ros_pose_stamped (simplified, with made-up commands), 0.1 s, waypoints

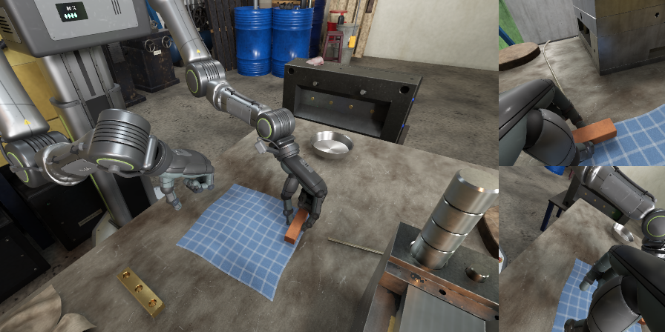R 579 -147 109, -7 0 -100, 3 100 0, 31, tips 18 22 148, 18 89 149, 7 52 88, -12 48 79, -25 46 71. L 804 -16 32, 4 -40 -92, -99 -10 0, 7, tips 18 -39 147, 18 -74 149, 8 -54 75, -12 -49 67, -26 -50 61. Camera 951 -414 515, -47 65 -60, 82 57 -2
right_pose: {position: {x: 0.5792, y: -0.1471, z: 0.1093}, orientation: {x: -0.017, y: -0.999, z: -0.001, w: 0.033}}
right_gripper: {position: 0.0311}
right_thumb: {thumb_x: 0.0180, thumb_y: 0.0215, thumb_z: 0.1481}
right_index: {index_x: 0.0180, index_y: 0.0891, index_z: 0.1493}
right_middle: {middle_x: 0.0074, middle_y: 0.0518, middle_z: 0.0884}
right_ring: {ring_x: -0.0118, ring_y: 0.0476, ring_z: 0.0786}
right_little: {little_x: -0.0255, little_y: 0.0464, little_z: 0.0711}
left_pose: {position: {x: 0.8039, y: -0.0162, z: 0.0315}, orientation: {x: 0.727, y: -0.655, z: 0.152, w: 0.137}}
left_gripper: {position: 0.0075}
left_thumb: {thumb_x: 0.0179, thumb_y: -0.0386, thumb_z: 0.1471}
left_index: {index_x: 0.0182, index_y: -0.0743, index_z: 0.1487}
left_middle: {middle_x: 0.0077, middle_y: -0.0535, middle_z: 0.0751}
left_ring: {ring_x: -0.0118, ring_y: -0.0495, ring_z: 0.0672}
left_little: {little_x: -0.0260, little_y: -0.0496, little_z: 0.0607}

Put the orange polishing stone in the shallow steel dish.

right_pose: {position: {x: 0.5790, y: -0.1468, z: 0.1095}, orientation: {x: -0.017, y: -0.999, z: -0.001, w: 0.033}}
right_gripper: {position: 0.0310}
right_thumb: {thumb_x: 0.0176, thumb_y: 0.0209, thumb_z: 0.1480}
right_index: {index_x: 0.0179, index_y: 0.0892, index_z: 0.1493}
right_middle: {middle_x: 0.0074, middle_y: 0.0518, middle_z: 0.0888}
right_ring: {ring_x: -0.0127, ring_y: 0.0477, ring_z: 0.0788}
right_little: {little_x: -0.0250, little_y: 0.0464, little_z: 0.0718}
left_pose: {position: {x: 0.7978, y: 0.0249, z: 0.0756}, orientation: {x: 0.700, y: -0.683, z: 0.147, w: 0.148}}
left_gripper: {position: 0.0000}
left_thumb: {thumb_x: 0.0226, thumb_y: -0.0768, thumb_z: 0.1294}
left_index: {index_x: 0.0258, index_y: -0.0356, index_z: 0.1297}
left_middle: {middle_x: 0.0076, middle_y: -0.0529, middle_z: 0.0759}
left_ring: {ring_x: -0.0120, ring_y: -0.0516, ring_z: 0.0659}
left_little: {little_x: -0.0255, little_y: -0.0496, little_z: 0.0606}
